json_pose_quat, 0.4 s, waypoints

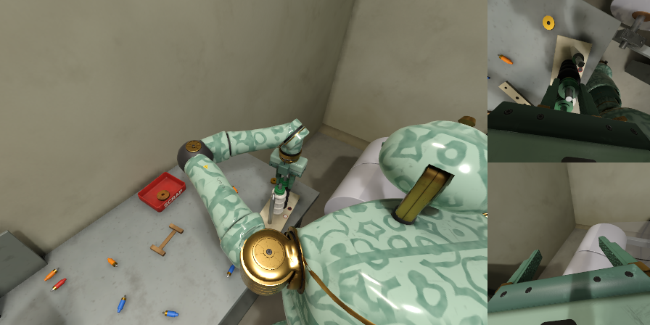R 520 -341 1008, 92 -20 -34, -21 -98 2, 110. L 447 105 942, -1 0 -100, -60 -80 0, 35. Base. Camera -115 312 1594, 72 -8 -69, -11 -99 1
{"right": {"position": [0.520, -0.341, 1.008], "rotation": [0.070, 0.815, -0.078, 0.569], "gripper": 0.110}, "left": {"position": [0.447, 0.105, 0.942], "rotation": [0.001, 0.950, -0.314, -0.003], "gripper": 0.035}, "base": [0.000, 0.000, 0.000]}

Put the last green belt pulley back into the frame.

{"right": {"position": [0.520, -0.342, 1.007], "rotation": [0.070, 0.815, -0.078, 0.570]}, "left": {"position": [0.448, 0.105, 0.943], "gripper": 0.050}}
